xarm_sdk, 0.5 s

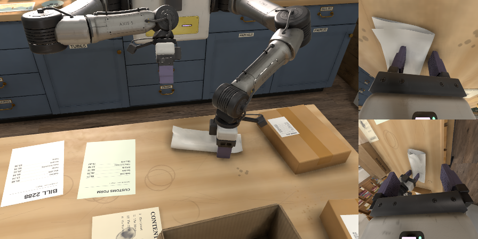R 421 -78 1021, 50 -5 -87, -86 9 -50, 94. L 592 68 873, -2 1 -100, 96 -28 -2, 52. Base. Camera 1201 -194 1503, -76 16 -63, 19 98 1
right.set_servo_cartesian([421.2, -78.1, 1020.9, -150.0, 0.0, -95.9])
right.set_gripper_position(849)
left.set_servo_cartesian([591.7, 67.9, 872.8, -178.6, 0.1, 73.7])
left.set_gripper_position(471)
base.move(0.0, 0.0, 0.0)

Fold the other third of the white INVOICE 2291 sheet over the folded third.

right.set_servo_cartesian([421.0, -78.3, 1020.7, -150.0, 0.0, -95.9])
left.set_servo_cartesian([593.5, 67.8, 868.8, -178.5, -0.1, 73.8])
left.set_gripper_position(412)
base.move(0.0, -0.1, 0.0)
